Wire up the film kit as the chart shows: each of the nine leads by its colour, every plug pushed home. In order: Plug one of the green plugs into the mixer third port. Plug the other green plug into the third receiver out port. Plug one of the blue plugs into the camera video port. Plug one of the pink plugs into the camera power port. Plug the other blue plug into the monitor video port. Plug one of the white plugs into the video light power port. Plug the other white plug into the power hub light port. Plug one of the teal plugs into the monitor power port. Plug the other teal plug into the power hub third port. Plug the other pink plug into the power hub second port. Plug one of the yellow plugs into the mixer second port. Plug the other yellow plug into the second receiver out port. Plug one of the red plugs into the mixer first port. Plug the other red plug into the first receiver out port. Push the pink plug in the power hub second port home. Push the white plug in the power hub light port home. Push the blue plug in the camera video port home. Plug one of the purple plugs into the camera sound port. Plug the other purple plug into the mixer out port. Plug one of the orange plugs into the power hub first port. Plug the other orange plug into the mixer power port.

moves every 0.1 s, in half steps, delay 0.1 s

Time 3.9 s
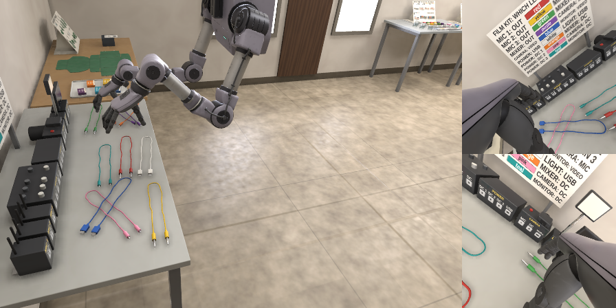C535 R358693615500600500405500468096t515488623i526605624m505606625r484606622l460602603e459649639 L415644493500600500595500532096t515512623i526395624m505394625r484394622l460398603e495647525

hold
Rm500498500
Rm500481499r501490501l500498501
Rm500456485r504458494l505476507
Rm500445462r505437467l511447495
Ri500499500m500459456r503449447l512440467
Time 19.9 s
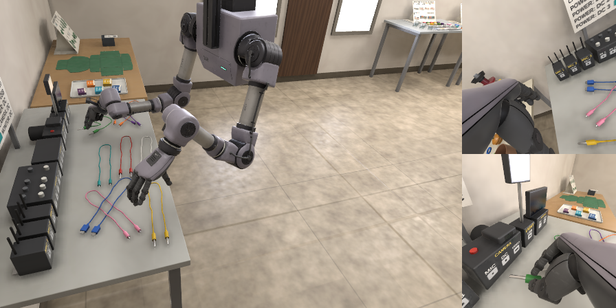C535 R341702583457586474457506590001t517533624i521554625m505546562r488543555l472540551e446671608 L448661429500600500581500558096t515512623i526395624m505394625r484394622l460398603e514663484

R518498480500528500500t503515495i499486494
R517498478500528500500
R517500478500528500500m500499501
R518502480500526500500
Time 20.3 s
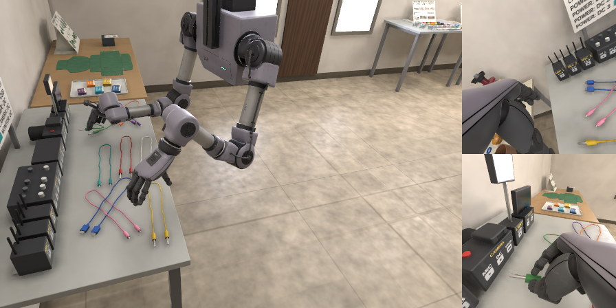C535 R345701579452586483476506597001t517533624i521554625m505545562r488543555l472540551e447670598 L448661430500600500581500558096t515512623i526395624m505394625r484394622l460398603e514663484

R517502481499524498500
R514500485499522498500
R510498489500518500500
R507500491502512499500
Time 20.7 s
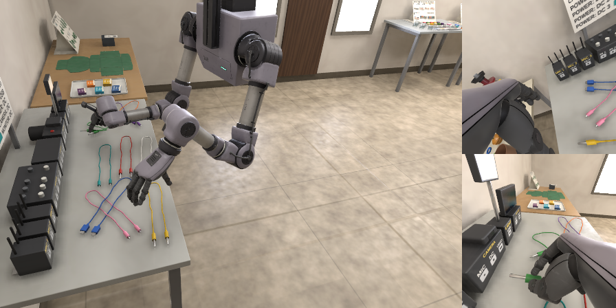C535 R348701576450586491492506600001t517534624i521554625m505545563r488543555l472540551e446668591 L447661429500600500581500558096t515512623i526395624m505394625r484394622l460398603e514663484

R502500496
hold
hold
Rt503514496
hold
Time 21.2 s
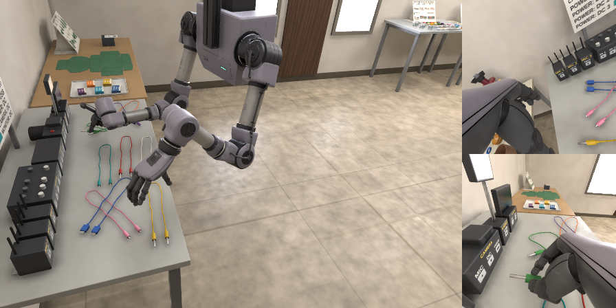C535 R348701576450586493495506600001t517534624i521554625m505545563r488543555l472540551e445668590 L448661430500600500581500558096t515512623i526395624m505394625r484394622l460398603e514663484

hold
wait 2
B504506507
B511517522
B519530540
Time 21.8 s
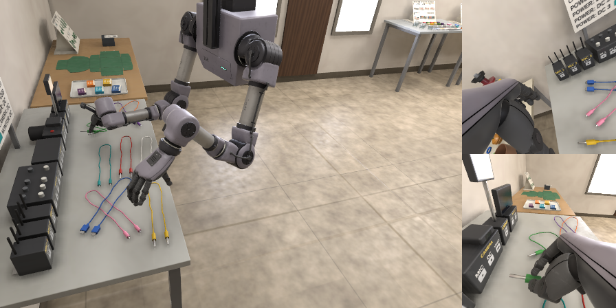C535 R348701573450586492493505600001t517534624i521554625m505545563r488543555l472540551e445668585 L449661428500600500580500560096t515512623i526395624m505394625r484394622l460398603e517664481

Rt502514495 B525541553
B528546558
Rt500512496 B528544556
Rt499509497 B523537548
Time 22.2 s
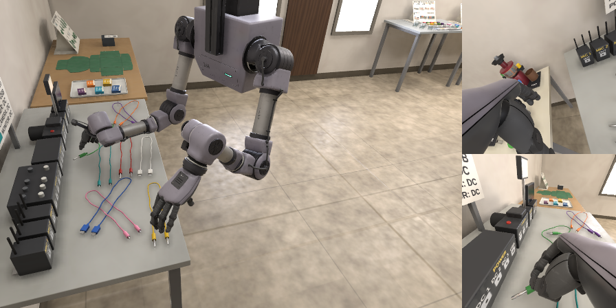C535 R352701526452587484478506597000t517539623i521548623m505545563r488543555l472540551e446668553 L475661399500600500570500571096t515512623i526395624m505394625r484394622l460398603e534663462

Rt499495502i501506502m500499506r500498506l500498505 B516526535
Rt499499502i500502503m500499511r501497511l501497509 B491487482
Rt500501501i500501502m500499510
Rt500504500l500500504
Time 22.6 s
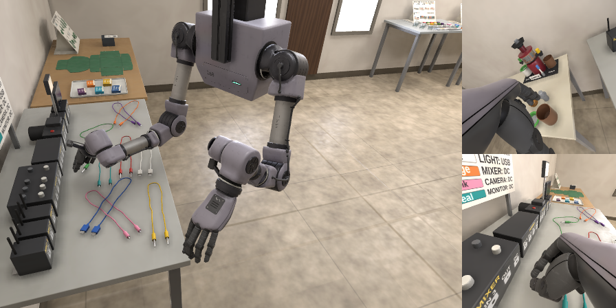C535 R356702513453587482475506597000t515536624i521552625m505543571r489540563l473537557e446668552 L482659390500600499568501573096t515512623i526394624m505394625r484394622l460398603e534663461

Rt500505500r500500501
Rt500504500
Rt500504499i499495498
Rt502512496i499486495m500500498r500500498l500500498
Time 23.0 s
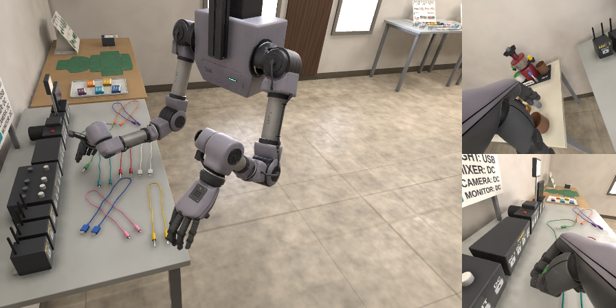C535 R354701519453586483475506597000t515540625i521551626m505543574r489540566l473538559e446668552 L479660395500600500568500573096t515512623i526394624m505394625r484394622l460398603e534663462

Rt502519492i498479490m500500497r500500497
Rt503521491i498478489m500500497r500500497l500500497
Ri498480490m500500497r500500497
Rt505519492m500500497r500500497l500500498
